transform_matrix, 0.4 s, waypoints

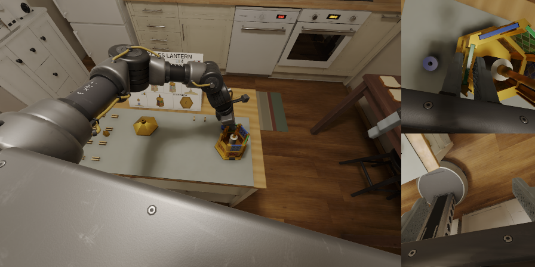R 403 -378 433, 0 0 -100, 0 -100 0, 110. L 551 -20 134, 10 -39 -91, -97 -26 0, 15. Base. Head 15 59. Camera 115 17 750, 49 13 -86, 26 -97 0
right matrix: 1.000 -0.001 0.000 0.403 -0.001 -1.000 -0.001 -0.378 0.000 0.001 -1.000 0.433; gripper: 0.110
left matrix: 0.237 -0.966 0.102 0.551 -0.882 -0.258 -0.395 -0.020 0.408 0.004 -0.913 0.134; gripper: 0.015
base: 0.000 0.000 0.000
head: 0.260 1.033

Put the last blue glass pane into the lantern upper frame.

left matrix: 0.317 -0.938 0.141 0.545 -0.852 -0.347 -0.392 0.002 0.416 0.004 -0.909 0.181; gripper: 0.022
head: 0.258 1.033
